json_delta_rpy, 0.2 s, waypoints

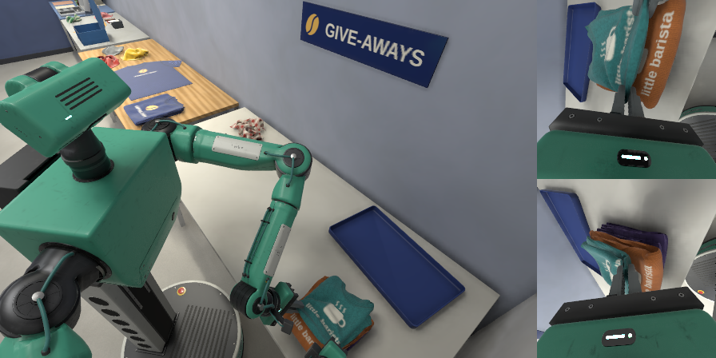R 618 -141 127, 27 62 -74, -52 -55 -65, 7. L 526 -49 127, 62 29 -73, -52 -55 -65, 8. Base. Camera 488 -381 950, -10 72 -69, 99 14 0

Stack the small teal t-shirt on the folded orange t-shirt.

{"right": {"position": {"x": -3.3, "y": -2.3, "z": -0.1}, "rotation": {"roll": 0.2, "pitch": 0.0, "yaw": 0.0}, "grip": 0.04}, "left": {"position": {"x": -3.2, "y": -2.4, "z": 0.3}, "grip": 0.05}}
